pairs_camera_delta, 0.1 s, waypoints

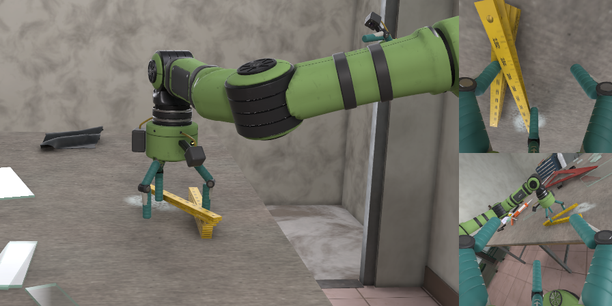R 231 -162 1429, -80 16 -58, -60 -11 79, 102. L -97 94 1254, -3 98 21, -58 15 -80, 102. Camera 381, 4 -98 -21

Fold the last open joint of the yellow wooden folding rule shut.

R: position x=+0 y=+0 z=+0 | L: position x=+3 y=-1 z=+14 rotation rx=-0.7 ry=+12.7 rz=+3.1
